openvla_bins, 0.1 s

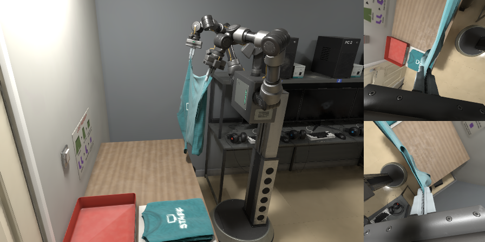R 66 -460 1738, -21 95 24, -96 -25 13, 3. L 142 -227 1313, -33 89 32, 91 22 35, 3. Base. Camera 1025, 2 -92 -39

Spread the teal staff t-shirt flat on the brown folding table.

134 132 130 129 128 127 0 136 134 132 130 125 123 0 128 128 128
